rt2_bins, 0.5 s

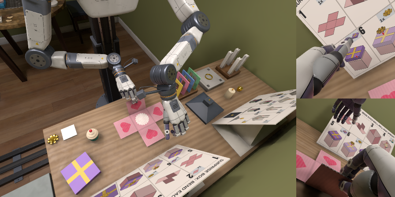R 407 -48 76, 53 4 -85, 85 -8 53, 0, tips 13 41 124, 23 51 125, 6 52 125, -10 43 55, -22 42 51. L 623 -2 139, 0 0 -100, -100 -5 0, 0, tips 65 -96 80, 23 -80 105, 4 -84 111, -14 -78 106, -32 -68 91. Camera 796 -249 687, -48 36 -80, 50 86 8

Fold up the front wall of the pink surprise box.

0 124 128 126 129 114 128 255 128 128 128 128 128 128 128 127 127 128 128 128 128 128 128 125 126 118 128 128 128 255 128 128 128 128 128 128 128 128 128 128 128 128 128 128 128
